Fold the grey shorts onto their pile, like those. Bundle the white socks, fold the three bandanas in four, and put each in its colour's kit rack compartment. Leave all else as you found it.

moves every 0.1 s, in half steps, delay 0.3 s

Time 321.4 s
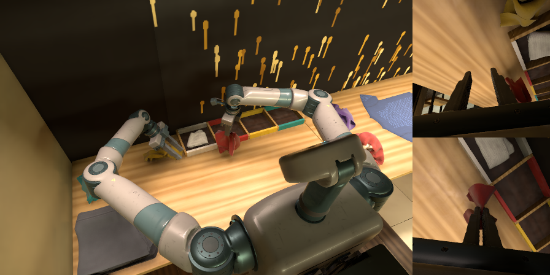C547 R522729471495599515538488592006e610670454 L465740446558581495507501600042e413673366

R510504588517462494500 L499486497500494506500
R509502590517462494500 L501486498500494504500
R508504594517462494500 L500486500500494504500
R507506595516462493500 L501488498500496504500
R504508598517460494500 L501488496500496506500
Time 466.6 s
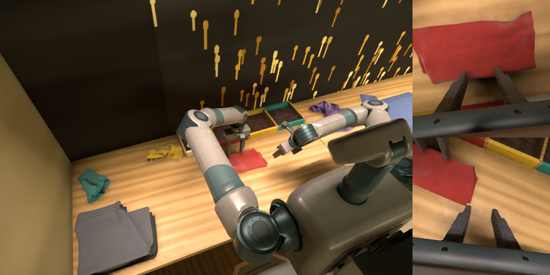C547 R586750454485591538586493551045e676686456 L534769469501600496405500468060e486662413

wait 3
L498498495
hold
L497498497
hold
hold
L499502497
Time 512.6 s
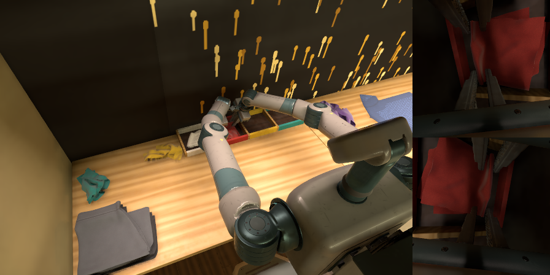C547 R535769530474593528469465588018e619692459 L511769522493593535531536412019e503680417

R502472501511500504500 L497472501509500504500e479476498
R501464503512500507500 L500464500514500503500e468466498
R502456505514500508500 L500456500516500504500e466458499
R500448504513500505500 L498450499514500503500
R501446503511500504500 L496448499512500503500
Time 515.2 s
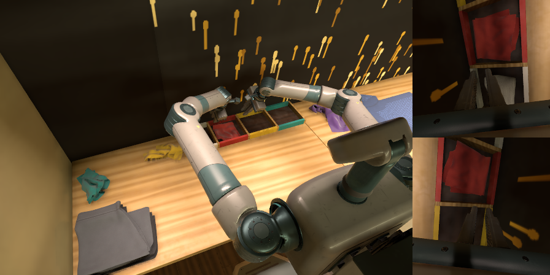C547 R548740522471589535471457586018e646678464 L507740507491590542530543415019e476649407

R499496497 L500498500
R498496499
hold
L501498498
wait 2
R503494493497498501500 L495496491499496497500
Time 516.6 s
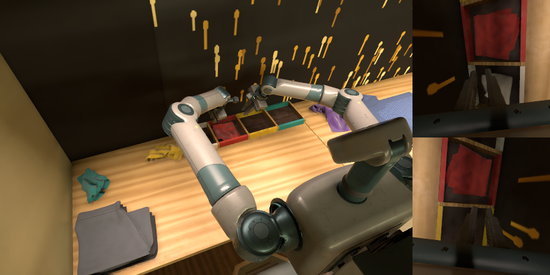C547 R549739520469590531471460587024e648677464 L505739505490591540539541417019e474648406

R510476454482496512500 L456490454495454485500e473492481
R510476454483496510506 L455492456495454485500e475492481
R508478452481496510500 L455494456496454483500e471498480
R506480453481496510500 L454494458496454483500e473498481
R506480453481496510500 L454496460496456483500
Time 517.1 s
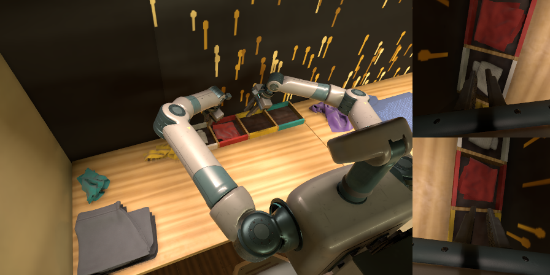C547 R551735512462590521472467590023e655677463 L497737497488593535565534432019e468644401

R504482452481496510500 L454496460493456484500
R507480451483496510500 L455498461493456484500
R507482451482496512505 L455498461493454484505
R507482451482496512500 L455500463495454485500
R505484450481496516500 L457500463494454487500
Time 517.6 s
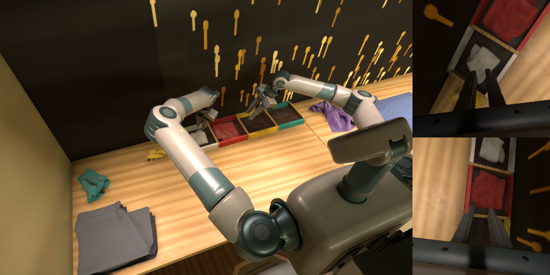C547 R552731503456589509471477593029e660678462 L488736489489595528586523454019e461643396

R504486448482494519500 L457502463494454489500
R504486448483494521500 L457504463494454489500e487504490
R503486449485494522500 L456508465493452491500
R503486449484494524500 L456512465493452491500
R503486449484494524500 L454518464491452490500
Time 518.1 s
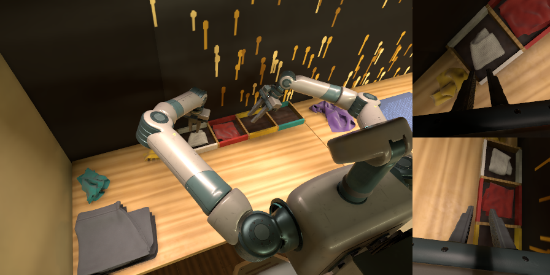C547 R553728493446584496470486594034e667682459 L478736481491597521598512485024e455644391

R502486447484494524500 L454522464491454490500
R501486444484494524500e533528481 L454524464491454490500
R498484441484494524500 L453526466492454493500
R498486441482494523500 L452530468492452493500
R498488441482494523500 L454536469492454493500e494524498
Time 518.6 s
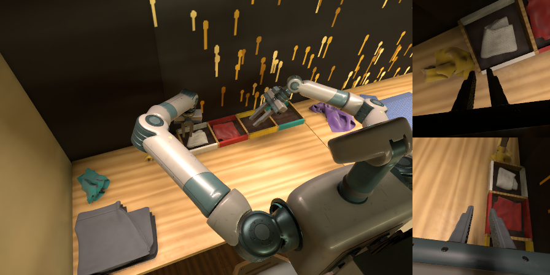C547 R554726485435575486469491594034e673686456 L470739476492599513599506514024e452645388

R497490443483494526500 L454538469493454491500
R497492443484494524500 L454540469493454491500
R496492445484494524500 L457538468493456491500
R495492447486496520500 L459538468492460493500
R496492455489496517500 L465530475494466493500
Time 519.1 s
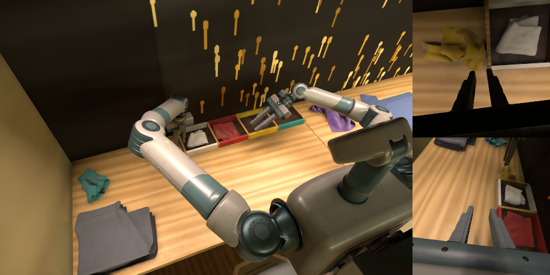C547 R553723473424560475466496594034e681694451 L460747469495600505588502547024e449650386

R499492465490498513500 L472522483495474496500
R500494478494498509500 L485512490499484497500
L494506493
R500498494
hold
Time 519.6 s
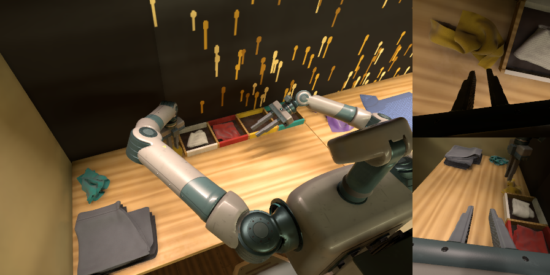C547 R553722464419549469464499593034e684699448 L453753465499600500575500566024e447654384

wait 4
R499500497
hold
hold
L500506500
L502514501
L501528503
L502538505500502500500
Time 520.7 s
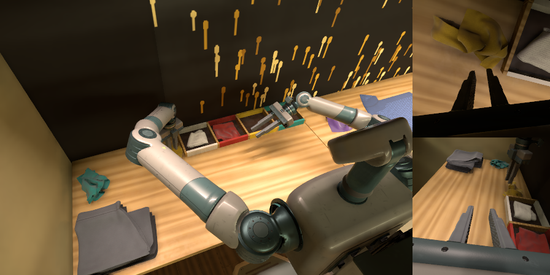C547 R552722463418547467463500593034e684700447 L453754464500600500573500568024e447655384

L504548506
L505554509500504500500e523538529
Re495502502 L504554506e525540525
L504550506500504500500
L503540503
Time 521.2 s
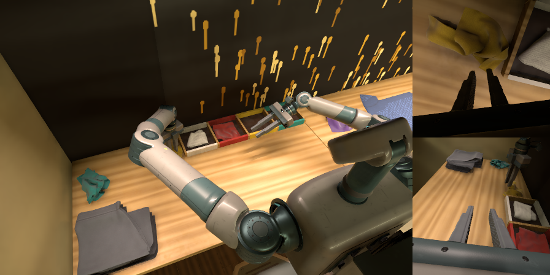C547 R552722463418547468463500593034e684700447 L453759465500600500573500568024e448659386

R501498496 L502532501
L500520500
hold
hold
hold
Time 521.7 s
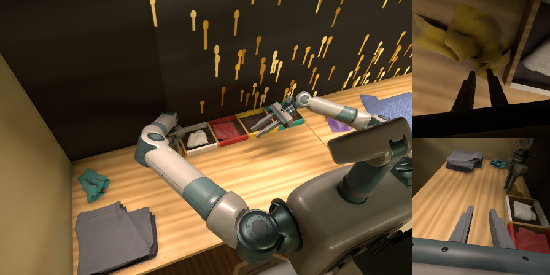C547 R553722463418547468463500593034e684700448 L453769467500600500575500566024e451665389

hold
L501502498
L501512498
L501520498
L501524496
L501522496
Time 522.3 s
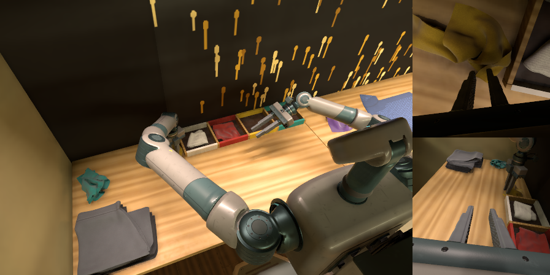C547 R553722463418547468463500593034e684700447 L453771467500600500575500566024e451666389

L501516496
L501512498
hold
L501508496
hold
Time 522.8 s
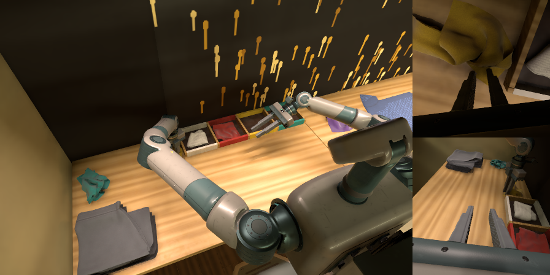C547 R553722463418547468463500593034e684700447 L453774467500600500575500566024e452669390

L500506496500500500494
L498506495
L495504491500500500492
L492504488
L490504487497500501496
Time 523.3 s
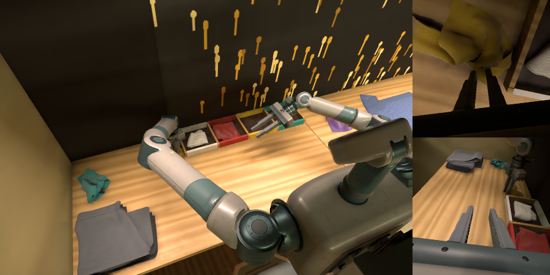C547 R553722463418547468463500593034e684700447 L454774467500600500575499566018e452669390

L490504487
L492504488497500501495
L494506489
L493506491500500500500
L495504491
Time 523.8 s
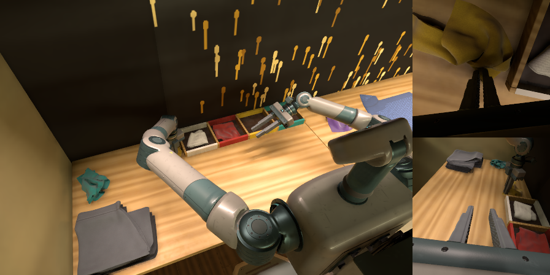C547 R553722463418547468463500593034e684700447 L452774466500600500575500566002e451669389

hold
hold
hold
L498506495
hold
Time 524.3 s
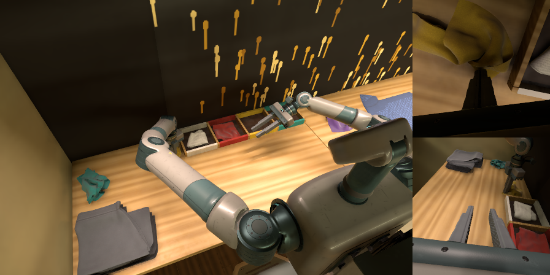C547 R553722463418547468463500593034e684700447 L452774466501600500575499566002e451669388

hold
hold
L499498497500500500500
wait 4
L501498498
hold
hold
L501498496500500500514
L501498496500500500505
hold
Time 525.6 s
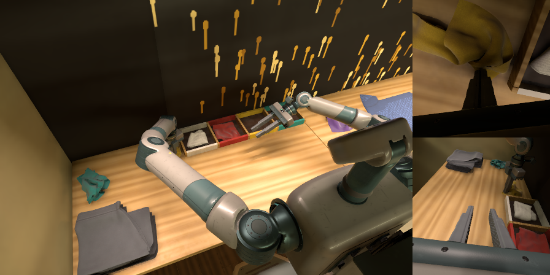C547 R553722463418547468463500593034e684700447 L452774466501600500575500566002e451669388

hold
L501498498500500500495
hold
hold
hold
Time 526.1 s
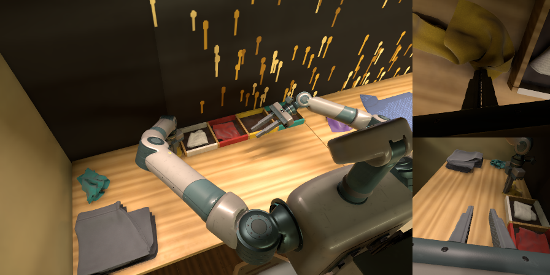C547 R553722463418547468463500593034e684700447 L452774466501600500575500566002e451669388

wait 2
R501498498 L498486495500502500500
R503498499 L494470493499504502500
L492442493499508502500
R501498498 L492416493499512502500
Re492502503 L492396493500516500500e486442486
R499498497499500502500 L493388491500520500500e487436484
L496392490500526500500
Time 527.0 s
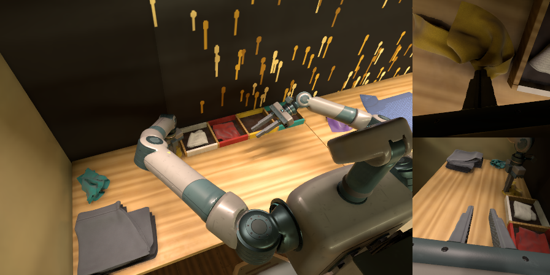C547 R553722463418547468463500593034e684700447 L451771465500600500576500565002e450667387

R499498497499502502500 L499398493500532500500
R497498497499502504500 L500406494498538499500
L502412494498542499500
R497498497499502504500 L504418491498544499500
R497498497499502504500 L504420489500546500500e497462490
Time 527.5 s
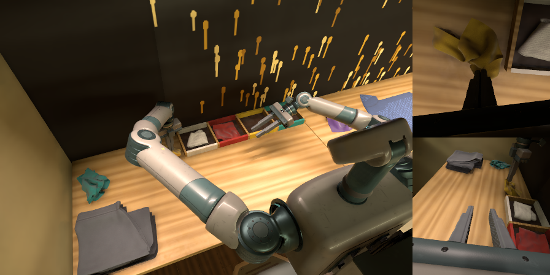C547 R553722463418546467463500593034e684700447 L450751464500600500585500553002e446655383

R496496494499502504500 L503424486500546500500e498460488
R496496494499502504500 L503426486500546500500e498464488
R496496494499502504500 L506430485500546500500
R495498496499502504500 L507434483500548500500
R494498498500502504500 L506436485500548500500
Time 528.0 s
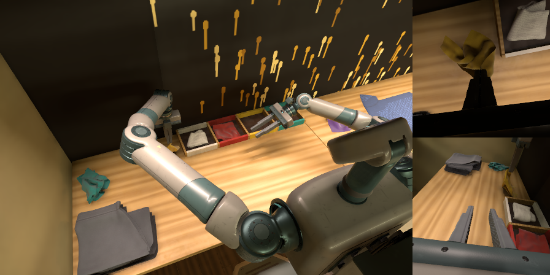C547 R552722463416544468465500594034e685701447 L450735463500600500597500526002e444646380

R494498498500502504500 L504440484500546500500
R495498496500502504500 L503442486497546501500
R493500495499502504500 L503444486499546502500
R494500493499504504500 L504444489499546504500e507474499
R493500495498504506500 L508448490500546506500
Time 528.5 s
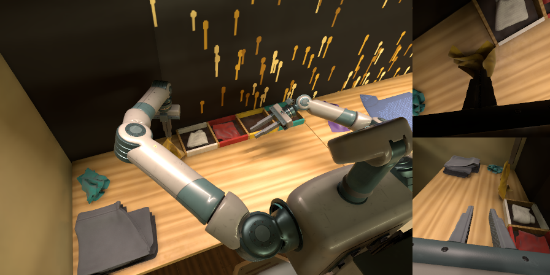C547 R551722463415542469466500594034e685703446 L451722461500600500600500494002e443641376

R496498494 L510448491501546509500
R496498494498504506500 L513448490501546509500
R494498493 L513448490503546510500
R493500495499504504500 L513448490503546510500
R491500494500504504500 L514452491503546510500
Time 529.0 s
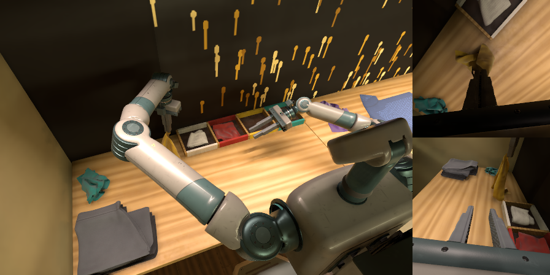C547 R550722462413539470468500595034e685705445 L452712459497600500593503464002e443635374

R492500493500504506500 L516454493500544511500e508474497
R492500493498504506500 L519456495500544511500e509474499
R494500493498504506500 L521456496501544509500e509474499
R494500493499504504500 L522456494501546509500
R494500493500504504500 L522458494501546509500
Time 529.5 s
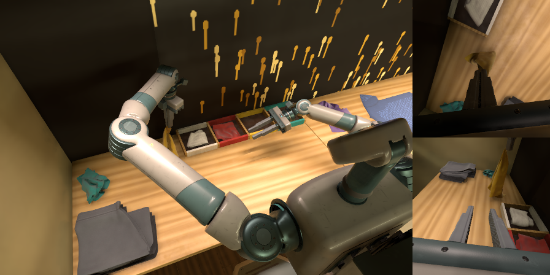C547 R548722461411535472470500596034e686707444 L455701457490599504575510435002e443629371

R492500493500504504500 L520458493503546510500
R492500493498504506500 L522458494503546510500
R492500493498504506500 L524462494503546510500
R492500493498504506500 L524464494501546509500
R492500493 L526466495501546509500e505482493
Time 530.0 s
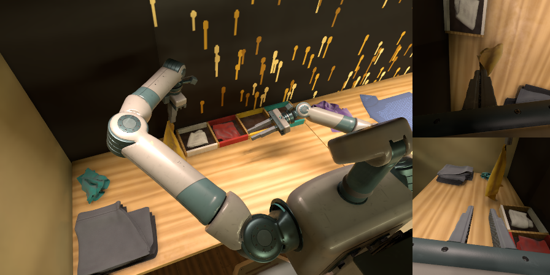C547 R547723460409533474473500596034e686708443 L459694457486599508553514417002e443625369

R490500492499504504500 L526466495501546509500
R490500492500504504500 L527468496503546510500
R490500492500504506500 L526470495503544510500
R490498492500504506500 L526470495504544512500
R490498492498504506500 L524472494502542516500
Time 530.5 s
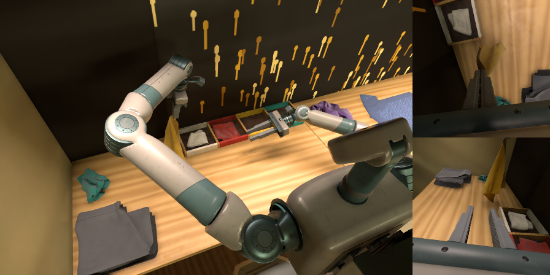C547 R545723459408529476475500597034e686710442 L463687456483598514524518405002e443622367

R491498490499504504500 L526474495503542519500
R492498493499504504500 L528476494504542521500
R492500493500504504500 L529476497506542522500
R492500493500504506500 L529476497506542522500e507482494
R490500492500504506500 L529478497506540522500
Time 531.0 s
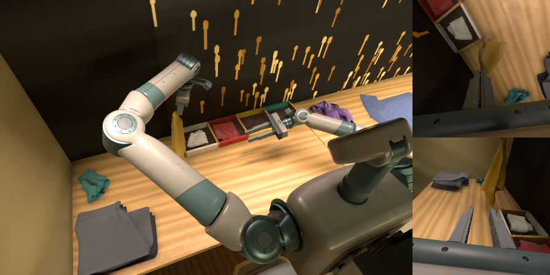C547 R543723458406526478478500597034e685713440 L468682456480596521493520402002e443620365

R488500491498504506500 L529478497506540522500
R488500493498506506500 L533478498506540522500
R488500493 L535478499504542521500
R488500491500506504500 L536480497504542521500
R488498491500504504500 L538480498504542521500
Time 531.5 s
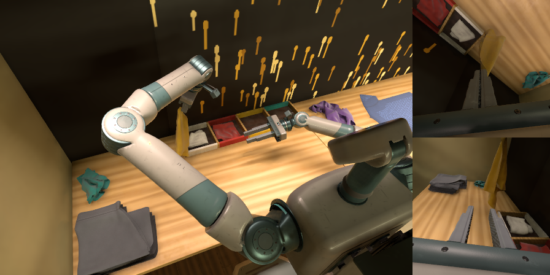C547 R541724457405523481480500598034e685715439 L474678455473591532463521409002e444616363

R489500489500504506500 L538482496506540522500
R490498492500504506500 L538482496506540522500e506486496
R490500492500504506500 L538484498506540522500
R488498493500506504500 L539484498506540522500
R488500491499506504500 L539484500506542522500
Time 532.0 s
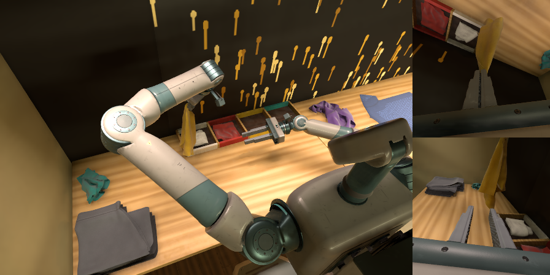C547 R539724456403519484483500599034e684717438 L481674455471585543437516424002e445614362

R487500490499504504500 L539484500506540522500
R488500491498504506500 L537486500505540519500
R488500491 L535488499503536519500
R492500493500504504500e494504500 L529490498505530515500
R494498493 L524494499504522512500
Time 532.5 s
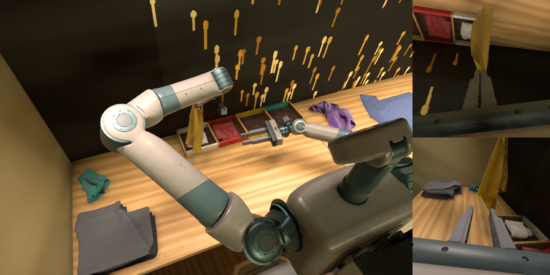C547 R537724455402516487487500599034e684719437 L488671456471579555417508445002e445612361

L515496500503514508500
R497498497
hold
hold
hold
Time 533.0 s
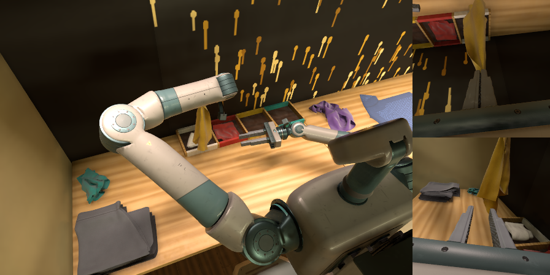C547 R535724454402513489489500599034e683720437 L494670456475574562407500462002e445611360

hold
hold
hold
hold
hold
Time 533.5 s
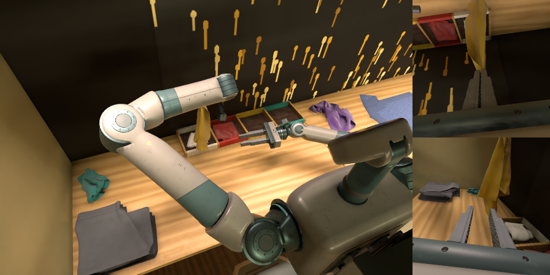C547 R535724454402513489489500599034e683720437 L494670456475574562407500463002e445611360

hold
hold
hold
hold
hold
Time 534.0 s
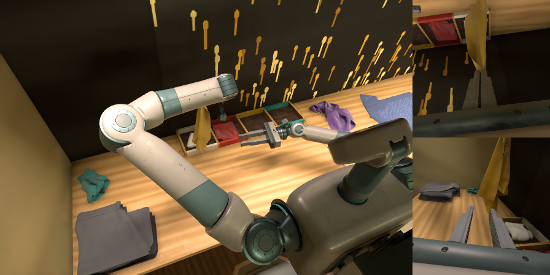C547 R535724454402513489489500599034e683720437 L494670456475574562407500463002e445611360

hold
hold
hold
hold
hold
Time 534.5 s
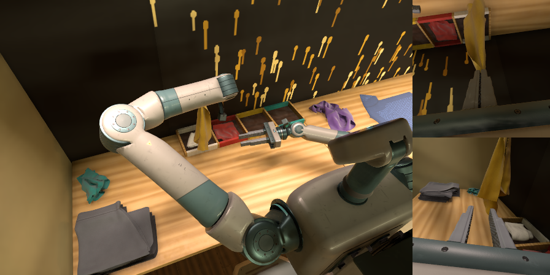C547 R535724454402513489489500599034e683720437 L494670456475574562407500463002e445611360

hold
hold
hold
hold
hold
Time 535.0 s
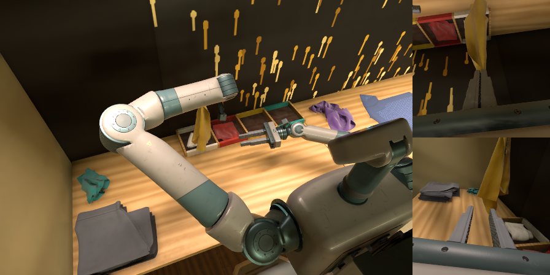C547 R535724454402513489489500599034e683720437 L494670456475574562407500463002e445611360

hold
hold
hold
hold
hold
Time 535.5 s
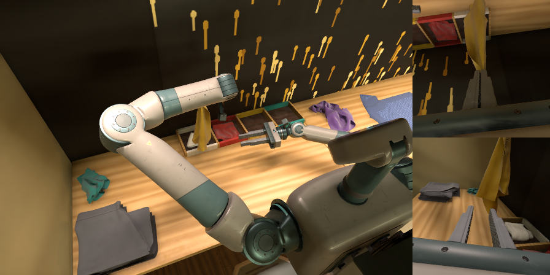C547 R535724454402513489489500599034e683720437 L494670456475574562407500463002e445611360

hold
hold
hold
hold
hold
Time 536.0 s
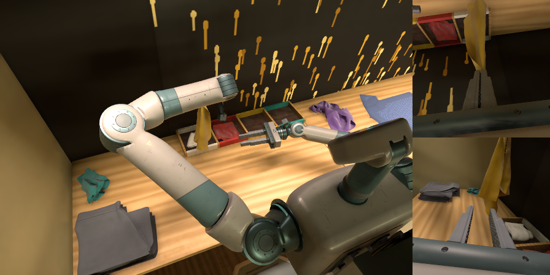C547 R535724454402513489489500599034e683720437 L494670456475574562407500463002e445611360

hold
hold
hold
hold
hold
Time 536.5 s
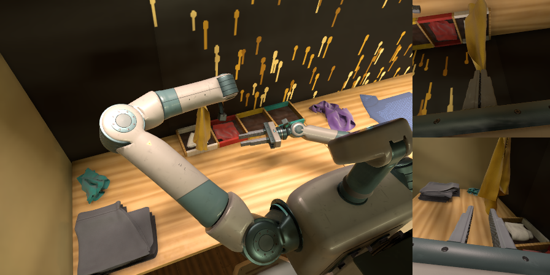C547 R535724454402513489489500599034e683720437 L494670456475574562407500463002e445611360

hold
hold
L501496496500504500500
R498498499499498502500 L501496496500506500500
R496500500499496502500 L504496495500512500500
R493500501499492502500 L507498494500516500500
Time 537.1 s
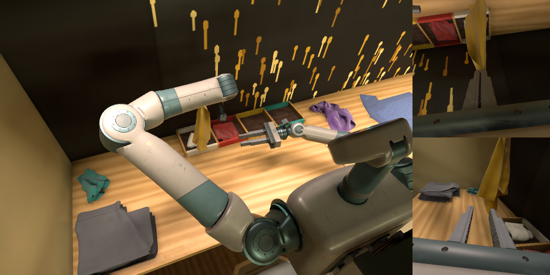C547 R535724454402513489489500599034e683720437 L494670456475574562407500463002e445611360

R490502503499492502500 L507498492500520500500
R488502504499490504500 L508498490500522500500
R488500504499490504500 L508496490500524500500
R490500504500490504500 L508496490500524500500
R490500504500490504500 L509496493500526500500
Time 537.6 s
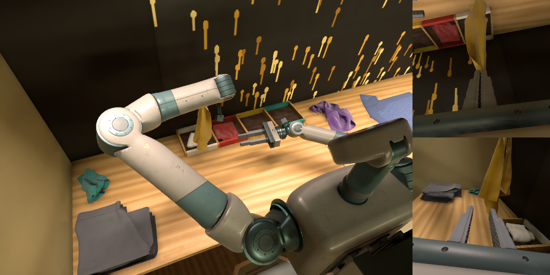C547 R534725454402512485485501599034e680723436 L495670455481574564404499472002e442613357

R491502505499490504500 L509498493500526500500e481516477
R490500504499490504500 L509498493501526498500e484514476
R490500504499490504500 L509498493501524498500e483514478
R490500504499490504500 L510496491501524498500
R490500504500490504500 L509496493500524500500
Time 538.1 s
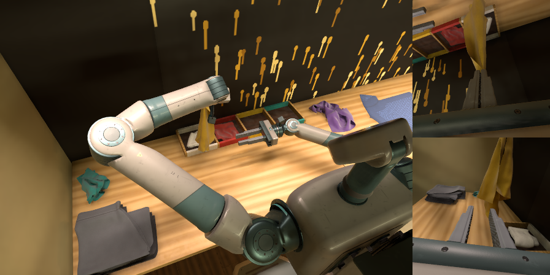C547 R532725455403510479479501598034e675727436 L496669454490574566401499486002e439616353

R491502505500490504500 L509496493500526500500
R491500505500490504500 L509496493500526500500
R490500503499490504500 L510496491500526500500
R490500503499490502500 L510496491503524499500
R488502502499490502500 L510498491501524498500
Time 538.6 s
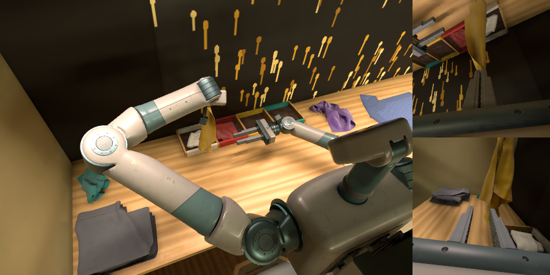C547 R530726457404507472472500596034e669729436 L498669453502574567400500503002e436619349

R490500504499490504500 L509498493501524498500
R490502504499490504500 L509498493500524500500
R491500505499490504500 L509496493500522500500
R494500504 L509496495500518500500
R496500500501494503500 L507498494500514500500
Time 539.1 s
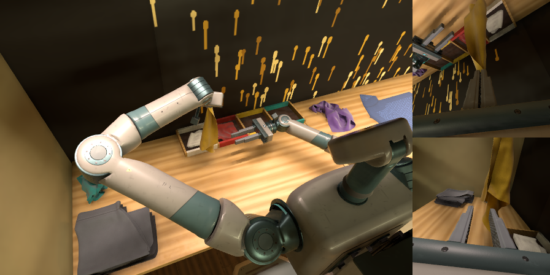C547 R527726458406505465465501594034e663730437 L499669452513574566402500520002e433622345

hold
L503498497
hold
hold
hold
